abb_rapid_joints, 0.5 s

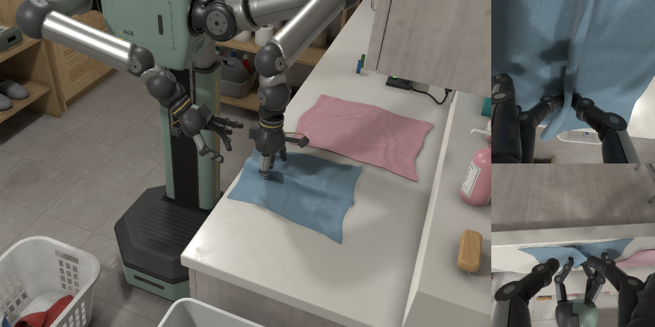R joints 100 -12 -103 94 -29 -4 15, 353 366 953, -3 72 -69, -100 -4 0, 35, tips 0 -27 144, 23 102 129, 0 26 147, -23 101 131. L joints 7 115 -19 123 -65 14 -54, 354 494 926, 2 0 -100, 100 9 2, 0, tips 0 3 145, 23 -84 143, 0 -14 146, -23 -78 145. Torso joints 679. Camera 1322 825 1759, -73 -30 -62, -40 92 3
T_ROB_R: MoveAbsJ [99.5,-12.3,-103.2,93.9,-29.3,-4.1,15.5], vmax, fine, tool0;
T_ROB_R: g_MoveTo 35.4;
T_ROB_R: Set_thumb [0.0,-27.2,144.4];
T_ROB_R: Set_index [23.0,102.3,129.2];
T_ROB_R: Set_middle [0.0,25.9,146.8];
T_ROB_R: Set_ring [-23.0,100.5,131.1];
T_ROB_L: MoveAbsJ [7.0,115.4,-19.2,123.3,-65.5,14.1,-54.1], vmax, fine, tool0;
T_ROB_L: g_MoveTo 0.0;
T_ROB_L: Set_thumb [0.0,3.1,145.1];
T_ROB_L: Set_index [23.0,-84.1,143.0];
T_ROB_L: Set_middle [0.0,-13.8,146.2];
T_ROB_L: Set_ring [-23.0,-77.8,144.8];
Set_torso [678.6];

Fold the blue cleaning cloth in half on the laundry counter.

T_ROB_R: MoveAbsJ [98.7,-12.9,-103.8,92.7,-28.6,-4.0,14.6], vmax, fine, tool0;
T_ROB_R: g_MoveTo 43.3;
T_ROB_R: Set_thumb [0.0,-32.7,145.4];
T_ROB_R: Set_index [23.0,102.7,128.8];
T_ROB_R: Set_middle [0.0,30.9,146.8];
T_ROB_R: Set_ring [-23.0,103.3,128.4];
T_ROB_L: MoveAbsJ [7.2,115.5,-19.3,123.4,-65.5,14.2,-54.1], vmax, fine, tool0;
T_ROB_L: Set_thumb [0.0,-19.5,131.4];
T_ROB_L: Set_index [23.0,-87.8,140.3];
T_ROB_L: Set_middle [0.0,18.1,128.6];
T_ROB_L: Set_ring [-23.0,-77.9,144.7];
